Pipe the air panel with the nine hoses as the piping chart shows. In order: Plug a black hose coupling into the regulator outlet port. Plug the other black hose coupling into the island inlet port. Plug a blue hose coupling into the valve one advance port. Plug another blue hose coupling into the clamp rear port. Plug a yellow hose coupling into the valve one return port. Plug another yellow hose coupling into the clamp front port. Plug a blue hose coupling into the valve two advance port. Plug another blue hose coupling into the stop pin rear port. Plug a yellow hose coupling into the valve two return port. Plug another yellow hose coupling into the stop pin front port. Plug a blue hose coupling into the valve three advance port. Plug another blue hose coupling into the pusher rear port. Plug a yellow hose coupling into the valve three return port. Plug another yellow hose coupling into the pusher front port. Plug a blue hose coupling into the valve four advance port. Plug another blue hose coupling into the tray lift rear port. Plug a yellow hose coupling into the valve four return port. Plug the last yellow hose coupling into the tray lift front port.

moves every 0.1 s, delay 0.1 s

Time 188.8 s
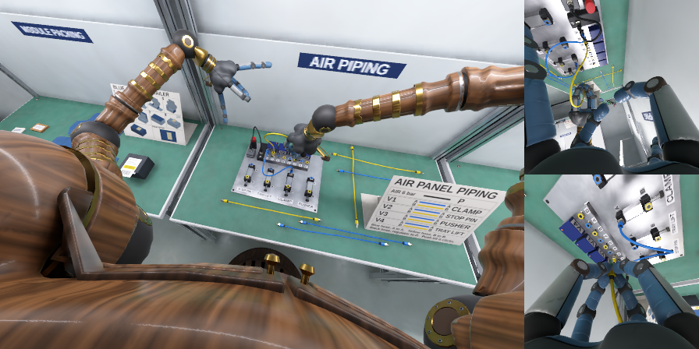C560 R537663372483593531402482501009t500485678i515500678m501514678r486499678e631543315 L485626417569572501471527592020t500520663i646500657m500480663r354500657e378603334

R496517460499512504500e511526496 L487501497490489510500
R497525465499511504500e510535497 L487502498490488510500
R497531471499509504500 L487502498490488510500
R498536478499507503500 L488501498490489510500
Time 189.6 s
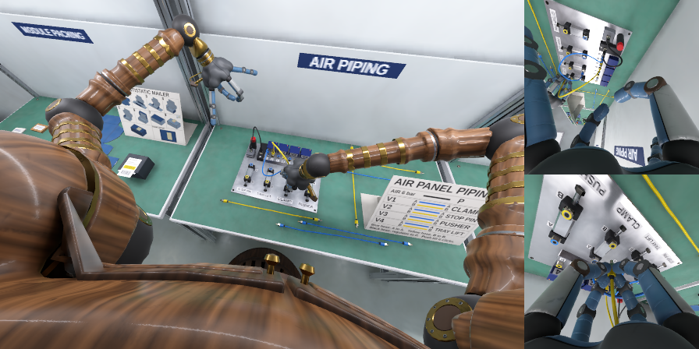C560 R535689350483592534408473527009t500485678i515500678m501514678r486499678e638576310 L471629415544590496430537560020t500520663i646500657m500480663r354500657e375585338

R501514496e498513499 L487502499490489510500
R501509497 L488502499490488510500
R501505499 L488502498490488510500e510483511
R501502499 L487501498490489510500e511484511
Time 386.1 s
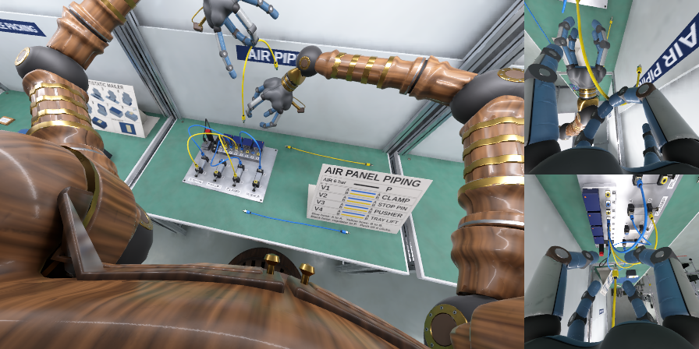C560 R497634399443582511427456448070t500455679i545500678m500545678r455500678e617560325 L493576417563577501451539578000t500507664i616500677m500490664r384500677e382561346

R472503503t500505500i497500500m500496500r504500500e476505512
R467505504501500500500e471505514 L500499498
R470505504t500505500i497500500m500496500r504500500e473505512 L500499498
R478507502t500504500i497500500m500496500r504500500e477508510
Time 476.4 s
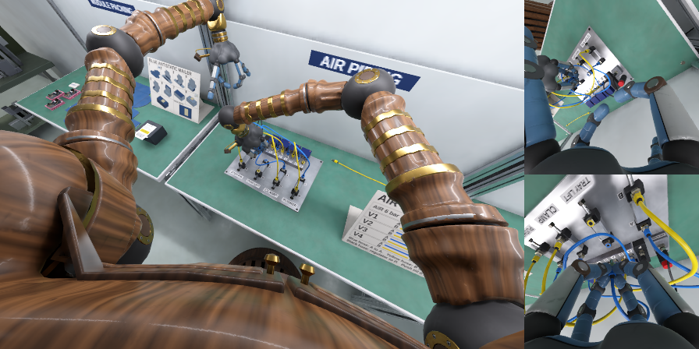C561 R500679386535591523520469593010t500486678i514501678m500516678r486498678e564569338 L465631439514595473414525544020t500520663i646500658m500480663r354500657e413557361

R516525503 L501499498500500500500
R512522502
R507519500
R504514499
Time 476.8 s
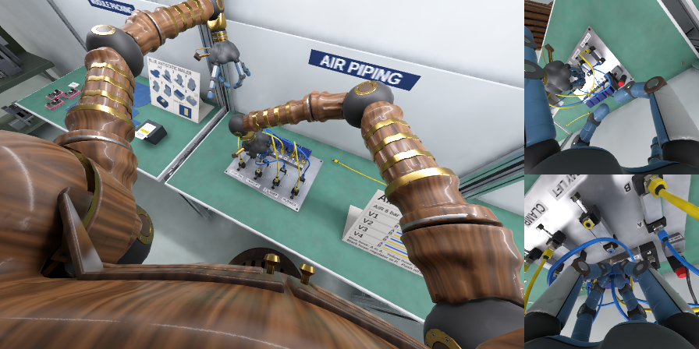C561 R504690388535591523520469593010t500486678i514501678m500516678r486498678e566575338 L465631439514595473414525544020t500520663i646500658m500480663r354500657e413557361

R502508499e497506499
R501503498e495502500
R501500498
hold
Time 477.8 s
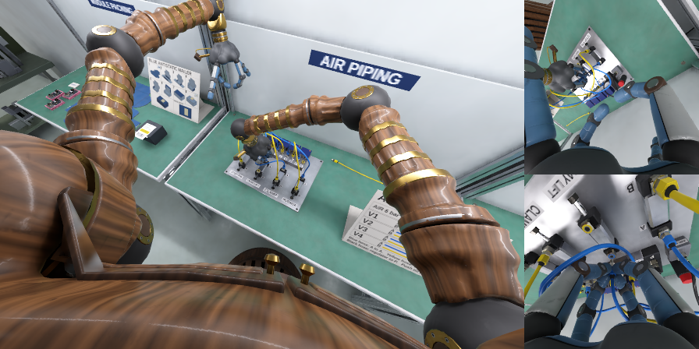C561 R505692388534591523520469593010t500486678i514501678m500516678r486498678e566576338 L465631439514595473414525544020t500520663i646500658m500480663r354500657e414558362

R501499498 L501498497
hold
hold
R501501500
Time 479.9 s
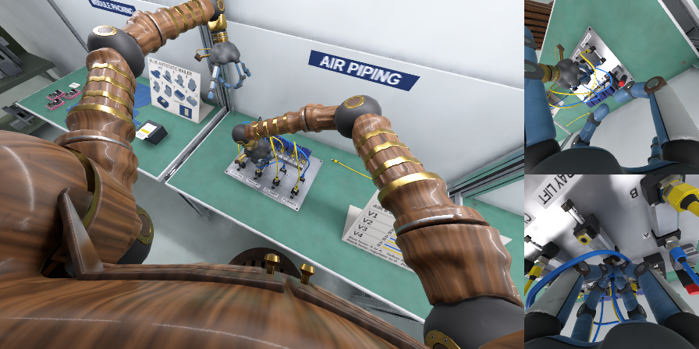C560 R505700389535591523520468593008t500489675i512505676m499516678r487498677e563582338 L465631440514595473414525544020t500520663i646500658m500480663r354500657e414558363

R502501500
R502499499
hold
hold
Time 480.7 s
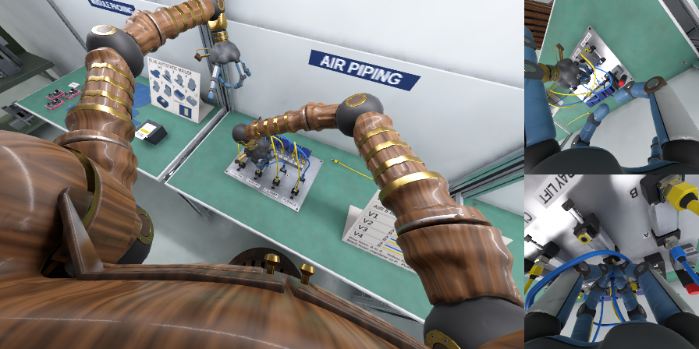C560 R505699388534591523520469593008t500489676i512505676m499516678r487497677e564581337 L468630438515595473413525542020t500520663i646500658m500480663r354500657e414556361

R502499500t500491502i506496501m501502499r495503500 L529485486501493502500e506492501
R502495499t500488503i511496502m501507501r490503501 L536482483500491501500e508491501
R501490499t500488504i512495503m500508502r489504502 L541480480501489502500e510488502
R498483497t500492502i510495502m500507502 L544478479501488502500e512487502
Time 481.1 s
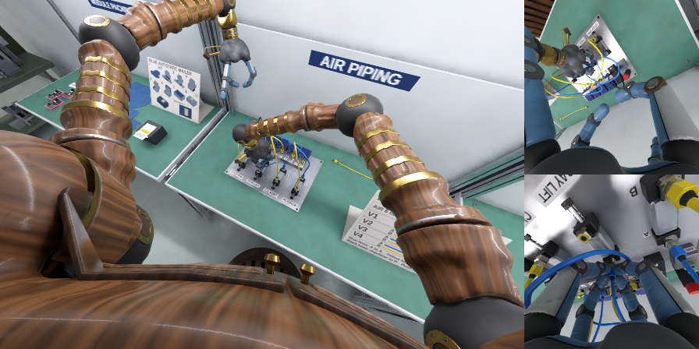C561 R506698388534591523520469593021t500479678i519502678m500520678r481499678e565580337 L481624433515596476408522531020t500520663i646500658m500480663r354500657e414550361

R496479495i507497502m500505501r497500501 L545478478501488502500e516487503
R490477493t500498500i504498501r501499500 L545480478500488502500e519489503
R484475492m499500500 L546482478500489502500e521491503
R481470491t500503499i497500499m500495498r504500498 L545485479501489502500e522490503
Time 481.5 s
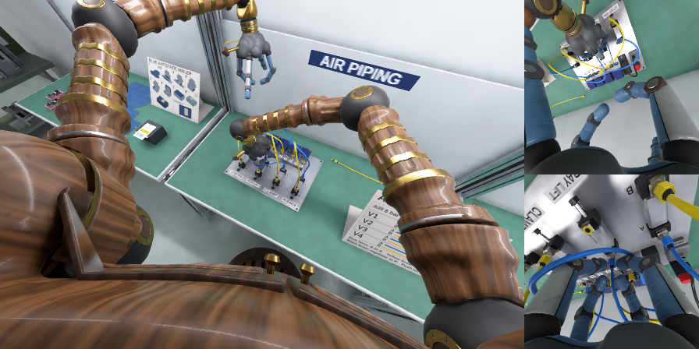C560 R502689387534591523520469593032t500474679i526499679m500526679r476500679e563574338 L501615424514597480402517513020t500520663i646500658m500480663r354500657e420543362

R481463491t500507497i491500496m500489495r508500496 L546489478501488501500e524491504
R484455491t500509496i488500494m500485493r512500494 L547492477501488501500e526494504
R487448492i493499496m500490495 L547494477501489502500e530496504
R489443491t500498501i499499500m500497499r503500499 L547496476501489502500e533496504
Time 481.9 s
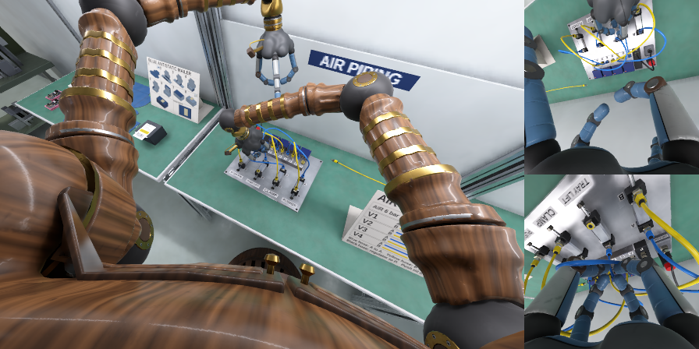C561 R497674385535590525519467592007t500488674i514501674m500514674r485500674e563564337 L521611415514598484401514496020t500520663i646500658m500480663r354500657e429538362

R489438491t500487506i510499505m500510505r490500505 L547497475501489502500e535497503
R498442497t500491504 L546499476501488502500e537498502
R502448499 L549500478501488502500e539499501
R510458498499497500500i503500502 L550500479501489502500e541499500
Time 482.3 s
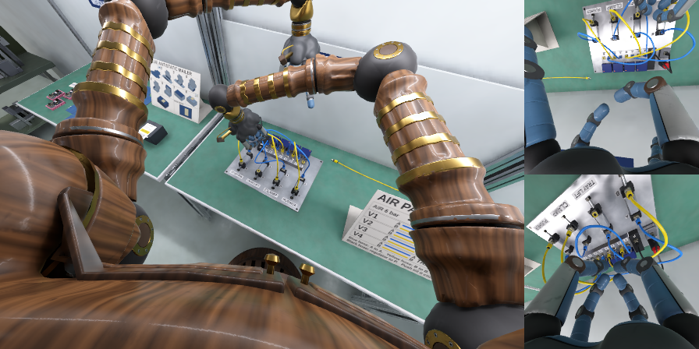C560 R494648384534591524519468593024t500477679i522500678m500521678r478500678e566549338 L542611407513598488403510478020t500520663i646500658m500480663r354500657e445535364

R519469495500492500500m500502501 L549501479501489502500e540498498
R528482490501487500500 L544505480501488502500e538502498
R533492486501484500500 L537511481501488502500e534506498
R535497484501482500500 L529520485501489502500e528510498
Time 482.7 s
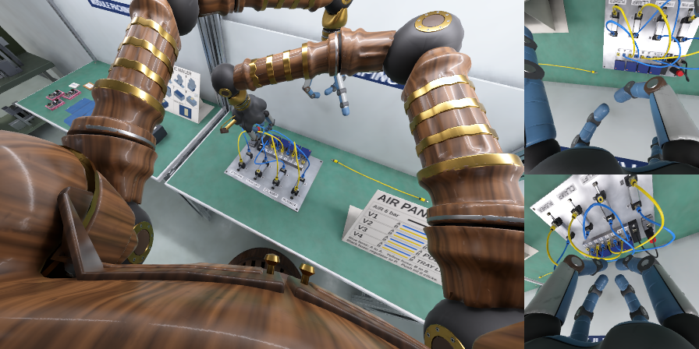C560 R503637381530591530505467594027t500476679i524500679m500523679r477500679e580540335 L562613398511599491408506460020t500520663i646500658m500480663r354500657e460534362

R536498485501482500500 L522528488501489502500e524513499
R536499486501482500500 L514537492501489502500e519519501
R536498487501482500500 L507545496502488502500e514522502
R535498486501482500500 L503549498502488501500e511524503
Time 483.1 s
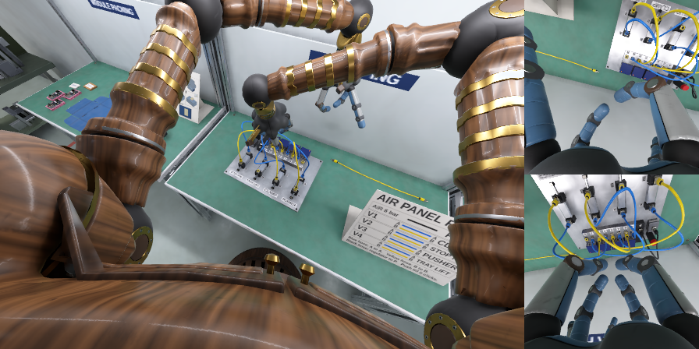C560 R518637376520590539478465591027t500476679i524500679m500523679r477500679e602535328 L571627395508599494417503445020t500520663i646500658m500480663r354500657e469540363

R535498486501482500500 L502550497501489501500e511524502
R536498486501482500500 L502550497501489502500
R536498485501482500500 L502550497501488502500
R536498485501482500500e554508465 L502550497502488502500e516529499
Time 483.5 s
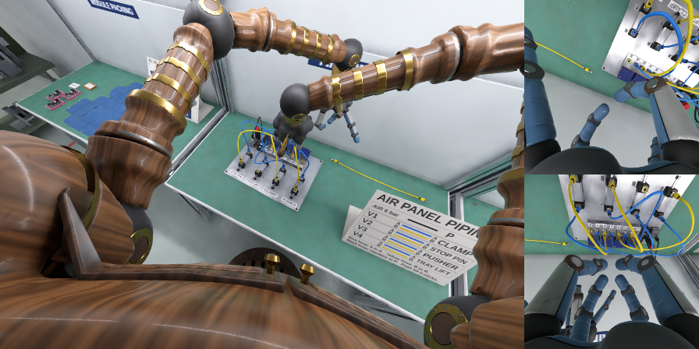C560 R534636370508589545454463581027t500476679i524500679m500523679r477500679e624531315 L572650395506600496428501430020t500520663i646500658m500480663r354500657e474551363

R535498486502482500500e554512461 L501550498502489502500e518528497
R535498487502482500500 L501551498501489502500e518530496
R535498487501482500500 L500550498501488502500e519532496
R535498487501482500500 L500542498502490502500
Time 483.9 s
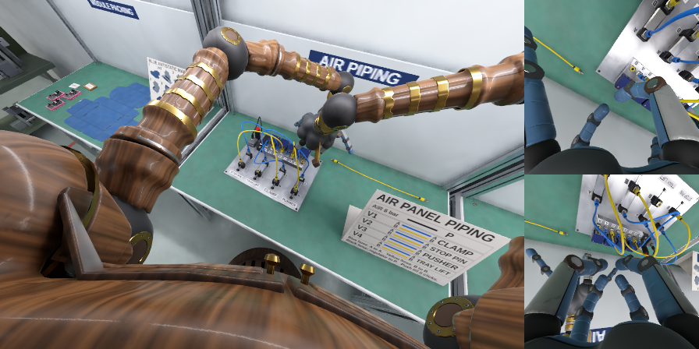C560 R549635365494588548433461563027t500476679i524500679m500523679r477500679e645531296 L572673394502600498442499419020t500520663i646500658m500480663r354500657e481563362

R534498486501482501500e539504448 L500534498502492501500
R534498487502481501500e537510446 L500526498501494500500
R535498487502481500500e527499449 L499518499501496501500
R535499487501482500500 L499509499
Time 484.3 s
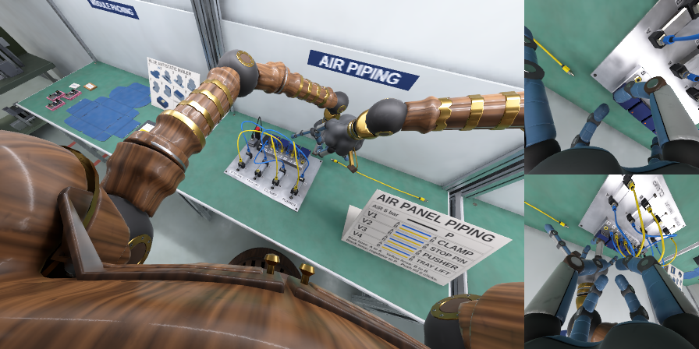C560 R565635360480586546418460541027t500476679i524500679m500523679r477500679e660531273 L573688394500600499452499412020t500520663i646500658m500480663r354500657e485571361

R533498487501482500500
R530498488501483500500
R527498491501485500500
R526498492501486500500e513514471
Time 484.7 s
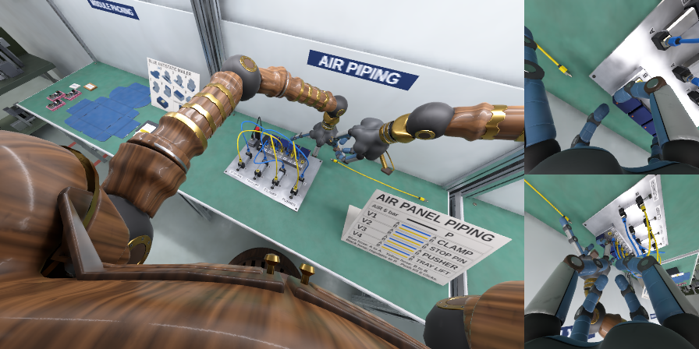C560 R577634355470586542411459520027t500476679i524500679m500523679r477500679e663525260 L573689394499600500453500412020t500520663i646500658m500480663r354500657e485571361

R527498491501486500500e521539466
R528499489501485500500e522553465
R530499488502484500500e517550467
R531499488502482500500e512542471
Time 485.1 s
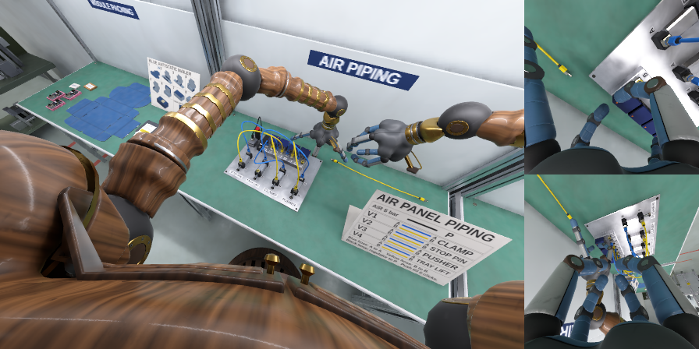C560 R590633351461585536409459499027t500476679i524500679m500523679r477500679e671537244 L573689394500600500453500412020t500520663i646500658m500480663r354500657e485571361

R525498489501484500500e507532481
R518498492500488500500e504523490
R509499496500493500500e502512497
R502499499e501506501
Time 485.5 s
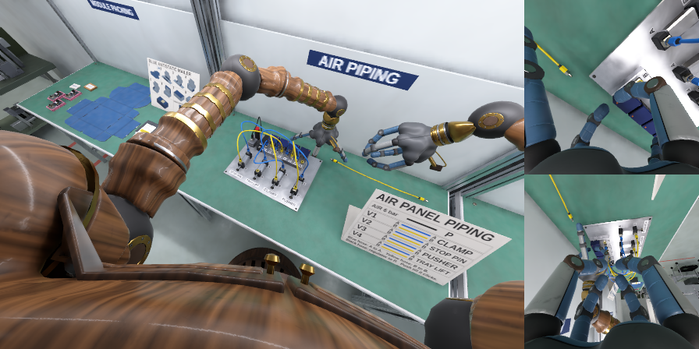C560 R602633347453584528412458477027t500476679i523500679m500523679r477500679e674551233 L572689394500600500453500412020t500520663i646500658m500480663r354500657e485571361

hold
hold
hold
hold
L498499500
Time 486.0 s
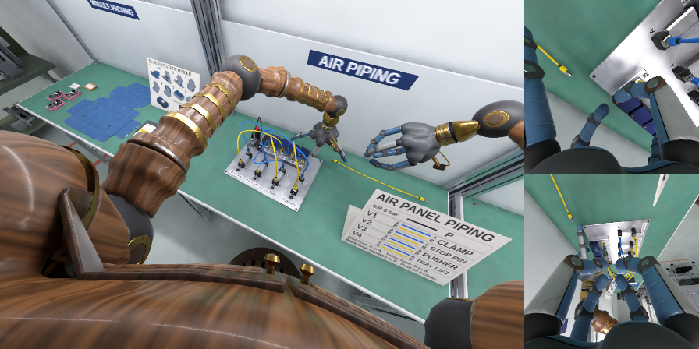C560 R603633347453584527412458476027t500476679i523500679m500523679r477500679e674551233 L573689394500600500452500412020t500520663i646500658m500480663r354500657e485571361

R497500500500500499500 L497499500
hold
hold
hold
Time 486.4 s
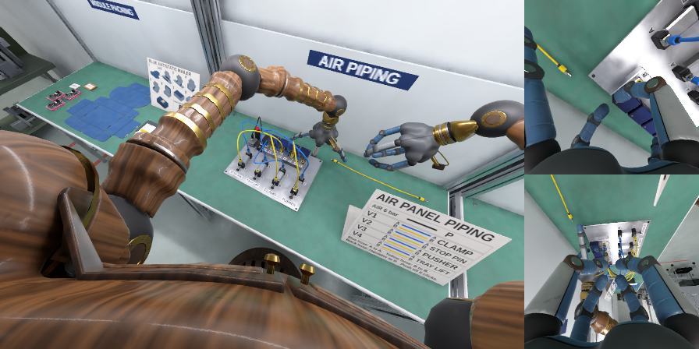C560 R602633347453584527412459476027t500476679i523500679m500523679r477500679e674551234 L572689395500600500453500412020t500520663i646500658m500480663r354500657e485571361

hold
B503495493
B508484479
B514472464
B518462452
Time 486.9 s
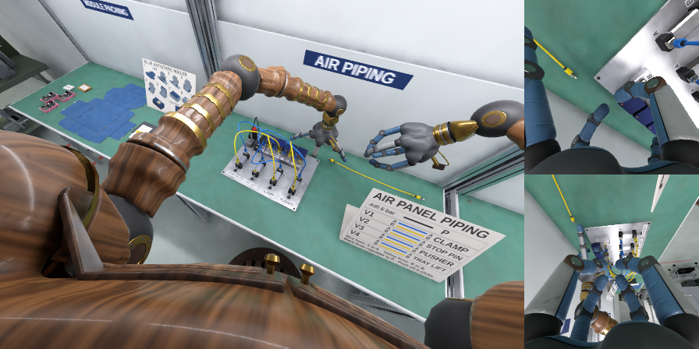C560 R604632347454585527412460476028t500476679i523500679m500523679r477500679e680551231 L574689395501600500453500412020t500520663i646500658m500480663r354500657e493572362

B519457445
B519457446
L497497498 B517463453
B512474465
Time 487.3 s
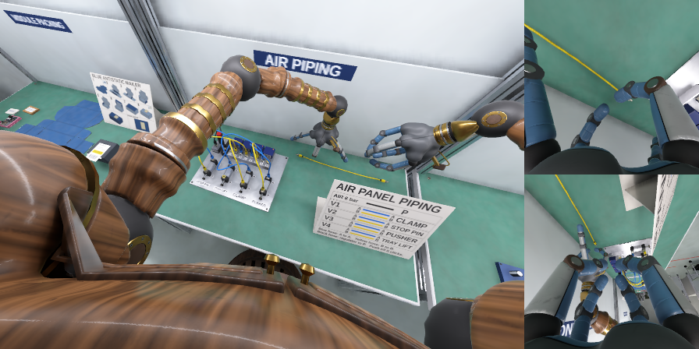C560 R602634347453584527412458476028t500476679i523500679m500523679r477500679e675551230 L572690394499600500452499412020t500520663i646500658m500480663r354500657e487571361

B506487481
hold
hold
hold
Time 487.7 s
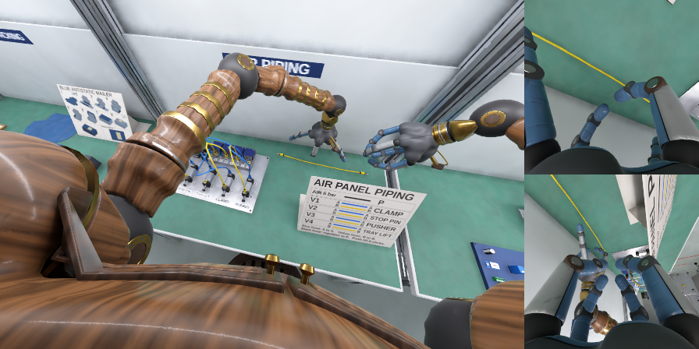C560 R601633347453584527412459476028t500476679i523500679m500523679r477500679e673550234 L570689395499600500453500412020t500520663i646500658m500480663r354500657e482571362

hold
L505500498500500500500
hold
hold
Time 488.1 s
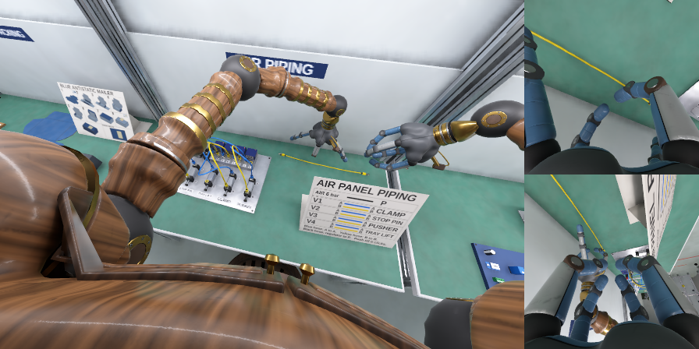C560 R603633347453584527412459476028t500476679i523500679m500523679r477500679e674551233 L572689395500600500453500412020t500520663i646500658m500480663r354500657e485571361

hold
hold
Ri501500500m500501500r499500500 L498500499
Rt500494500i506500500m500507500r494500500 L500504498
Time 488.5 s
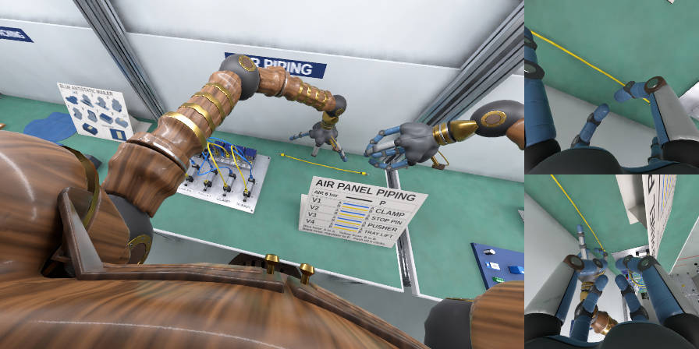C560 R602633347453584527412459476028t500476679i524500679m500523679r477500679e675551234 L572689395500600500453500412020t500520663i646500658m500480663r354500657e485571361

R500499501t500488500i512500500m500512500r488500500 L502509498
Rt500484500i516500500m500516500r484500500 L502515497
R498499501t500485500i516500500m500516500r483500500 L502520497
R497499502 L502522498
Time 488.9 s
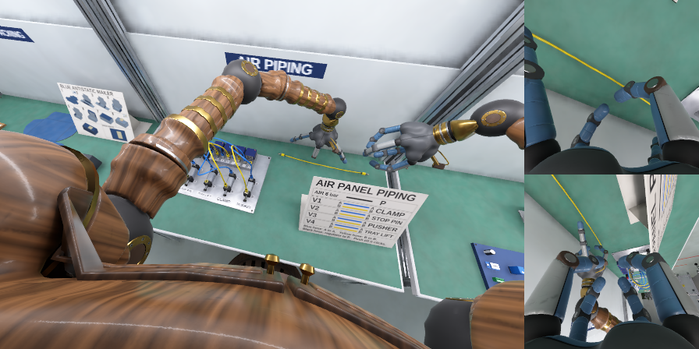C560 R602633348453584527412459476054t500462679i536500679m500536679r464500679e674551234 L573695394500600499453499412020t500520663i646500658m500480663r354500657e487577360

R497498502r494500500 L502521497501501499500e512519493
L501517497e510515494
L500511498e508513495
L499505499e507507496
